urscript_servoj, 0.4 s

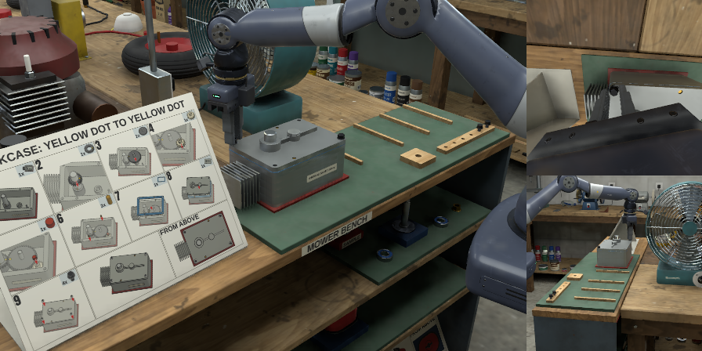R joints -14 61 36 0 83 7, 675 157 127, -1 -1 -100, 13 -99 1, 20. Torso joints 528. Base. Camera -48 1046 653, 52 -71 -48, -81 -59 0
servoj([-0.2513, 1.0723, 0.6242, -0.0042, 1.4521, 0.1261])
rq_move(208)
set_torso([0.528])
set_base([0.000, 0.000, 0.0000])

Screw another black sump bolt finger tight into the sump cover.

servoj([-0.2524, 1.0741, 0.6217, -0.0097, 1.4513, -0.5120])
